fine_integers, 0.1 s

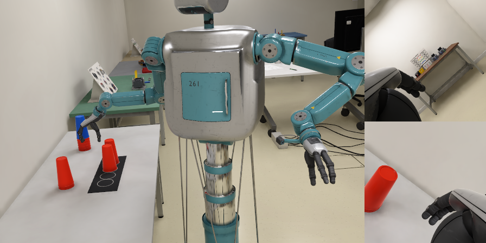R -7 -663 196, 0 0 -100, 20 -98 0, 72, tips 15 3 125, 21 90 126, 4 90 125. L 401 435 293, 45 21 -87, -78 -37 -50, 96, tips 15 12 123, 21 -106 124, 4 -106 125. Base. Camera 1471 456 826, -88 -37 -30, -36 93 -7
-703,-66302,19619,-31243,-3186,-17,7237,1532,275,12461,2142,8999,12579,382,9026,12501,40073,43469,29263,-22539,14365,-3848,9600,1515,1197,12310,2121,-10565,12424,409,-10618,12530,0,0,0

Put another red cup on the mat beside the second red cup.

4074,-68754,20028,-31189,-3573,-29,7229,1541,287,12464,2139,9049,12578,387,8995,12514,40059,43471,29273,-22537,14365,-3852,9600,1515,1194,12311,2121,-10562,12426,409,-10615,12531,-7,-1,1
